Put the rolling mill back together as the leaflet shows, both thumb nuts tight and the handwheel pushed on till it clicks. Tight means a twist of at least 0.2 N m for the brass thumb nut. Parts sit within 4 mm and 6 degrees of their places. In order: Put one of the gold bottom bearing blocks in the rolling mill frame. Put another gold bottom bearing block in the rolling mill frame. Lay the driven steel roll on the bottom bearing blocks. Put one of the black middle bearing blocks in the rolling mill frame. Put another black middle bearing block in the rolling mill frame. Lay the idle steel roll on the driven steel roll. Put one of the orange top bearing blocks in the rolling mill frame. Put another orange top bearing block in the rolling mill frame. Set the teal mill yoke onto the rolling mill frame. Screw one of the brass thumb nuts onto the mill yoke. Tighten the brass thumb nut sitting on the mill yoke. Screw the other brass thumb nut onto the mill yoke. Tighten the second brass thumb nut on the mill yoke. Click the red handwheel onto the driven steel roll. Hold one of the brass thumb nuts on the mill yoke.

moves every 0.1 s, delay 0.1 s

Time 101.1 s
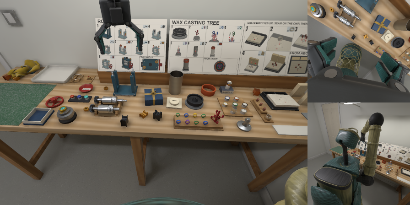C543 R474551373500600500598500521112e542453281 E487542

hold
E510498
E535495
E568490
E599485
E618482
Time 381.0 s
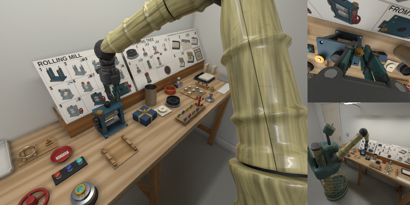C536 R451601404499600500581500559022e544490349 E474535

R501500500500545499500
R501500500500545499500e475484479
R501500500500545499500
R501500500500544499500
R501500500500544499500e472489478
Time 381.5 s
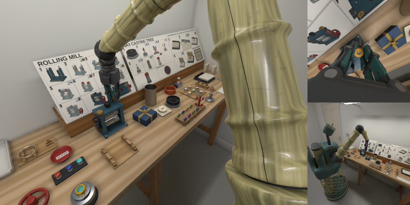C536 R451601404499600499597501477022e532482339 E474535

R501500500500545499500
R501499500500545499500e470491477
R501499500500545499500
R501499500500544499500
R501499500500545498500e467496477
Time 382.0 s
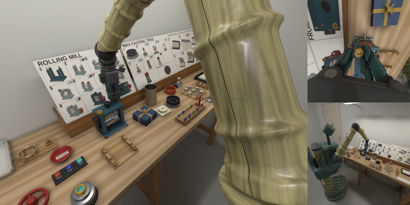C536 R451601404499600499547500412022e516477328 E474535

R501500500500545498500
R501500500500545499500
R501500499501544499500
R501500499500543499500e468504479
R501500500500533499500
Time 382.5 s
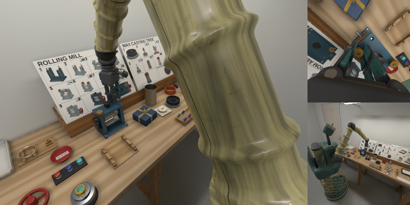C536 R451602403499600500464499407022e499476316 E474535

R501499500500520499500
R500499500500510499500
R501499500
hold
hold
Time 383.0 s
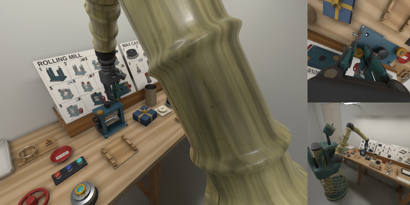C536 R451601403499600500440499420022e491478311 E474535

R501499500500500499515
R501499500500500499511
hold
hold
R500501499500496500500
R499501499500489500500
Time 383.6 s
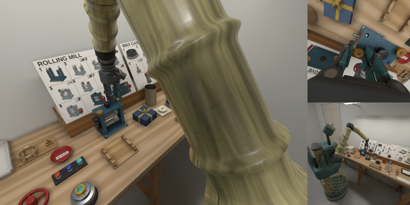C536 R451601404500600500440500420033e491478311 E474535

R499500500500477500500e518496511
R499499500500462500500
R501499500500452501500
R501500500500449501500e538498524
R500500500500450500500
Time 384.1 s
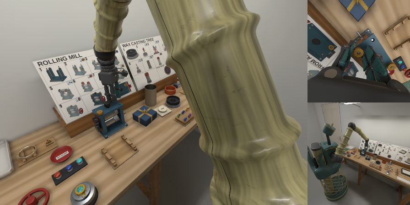C536 R451601403500600500491500400033e502476318 E474535

R500500500500450500500e536503525
R500500500500450500500
R501499500500450500500
R500499500500449500500e535509526
R499500500500450500500
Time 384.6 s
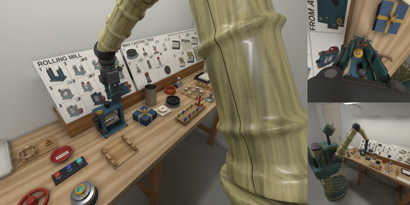C536 R451601404500600500577500436033e521478331 E474535

R500500500499450500500
R500500500499449500500e531516525
R500501500500449500500
R500501500500450501500e528519522
R499500499500450500500
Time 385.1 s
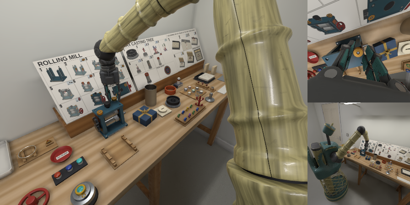C536 R451602404500600500596500528033e538486344 E474535

R500500500500450500500e524520521
R500500499500450500500
R500500500500450500500e521522519
R500500500500449500500
R500500500500449500500
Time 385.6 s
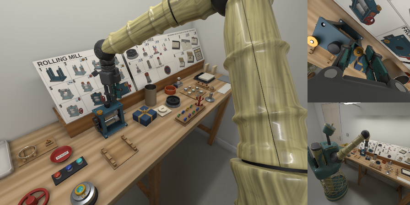C536 R451601404500600500531500595033e551496355 E474535

R499500499500450500500e515521516
R499501499500450500500
R500501500500450500500
R500500499500449500500e511521513
R500500498500449500500
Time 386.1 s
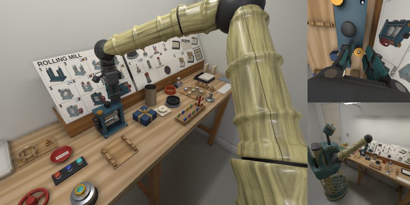C536 R451602404500600500439500579033e559508363 E474535

R500500500500450500500
R499500500500450500500e508519510
R499500499500449500500
R500500500500449500500e507518509
R500500500500450500500
